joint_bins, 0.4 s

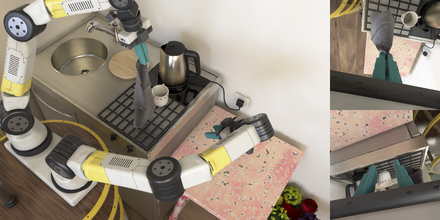R joints 81 63 82 65 -29 98 -96, 522 -483 1037, 8 67 -74, -99 13 1, 38. L joints -25 24 38 65 -20 92 -34, 459 -206 1308, 10 -16 -98, 99 -2 11, 4. Camera -178 -810 2089, 49 40 -77, 62 -79 -1

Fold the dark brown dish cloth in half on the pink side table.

128 151 127 89 142 171 98 89 86 162 115 91 109 124 184 0
